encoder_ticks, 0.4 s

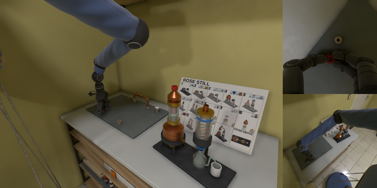R joints 65 10 -106 86 -67 -24 130, 619 99 19, 1 1 -100, 82 57 1, 13, tips 0 -20 158, 15 16 160, -15 15 160. Torso joints 927. Base. Camera 102 -747 535, 68 62 -38, 65 -75 -5
2788,2164,839,3027,1286,1778,3529,13,0,-20,158,15,16,160,-15,15,160,927,0,0,2048

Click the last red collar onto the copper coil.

2797,2167,848,3044,1268,1780,3544,0,0,-18,157,15,13,159,-15,13,159,927,0,0,2048
